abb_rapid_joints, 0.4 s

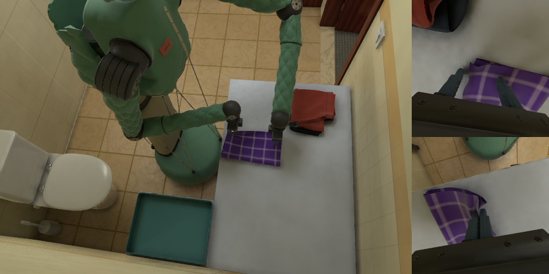R joints -17 1 -25 123 -11 -104 10, 412 -60 64, 6 -5 -100, -19 98 -7, 2. L joints 62 24 -107 95 59 -65 -87, 620 -14 18, 1 -2 -100, 20 -98 2, 66. Torso joints 946. Base. Camera 645 -664 1547, -23 33 -92, 94 33 -11
T_ROB_R: MoveAbsJ [-17.3,1.4,-24.8,122.7,-10.7,-103.8,10.1], vmax, fine, tool0;
T_ROB_R: g_MoveTo 2.3;
T_ROB_L: MoveAbsJ [62.3,23.8,-107.4,94.8,59.2,-65.0,-86.7], vmax, fine, tool0;
T_ROB_L: g_MoveTo 66.0;
Set_torso [946.4];
Set_base [0.0,0.0,0.0];

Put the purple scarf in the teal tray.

T_ROB_R: g_MoveTo 4.2;
T_ROB_L: MoveAbsJ [62.0,23.6,-107.4,94.2,59.0,-64.6,-86.9], vmax, fine, tool0;
Set_base [0.0,-0.1,0.0];
